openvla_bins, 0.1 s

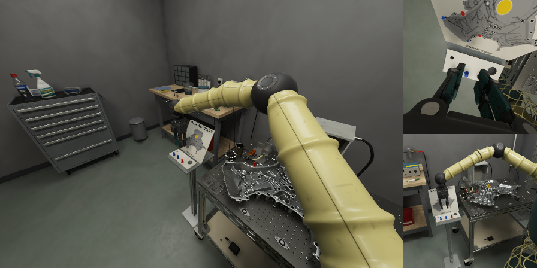R -130 56 844, 0 86 51, 69 37 -62, 32. Base. Camera 616, 0 -85 -52

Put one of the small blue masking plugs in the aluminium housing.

118 131 137 128 128 128 71 128 128 128
